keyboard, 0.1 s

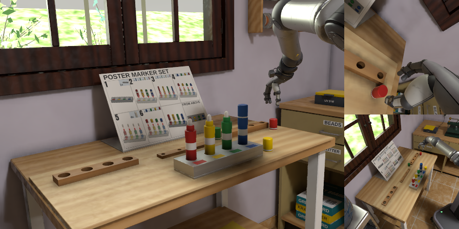R 388 243 1295, 0 100 0, -29 0 96, 47, tips 13 10 104, 20 69 105, 5 69 105, -8 34 55. Base. Camera 365, -1 21 98, 100 4 0

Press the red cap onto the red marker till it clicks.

> f11 w1
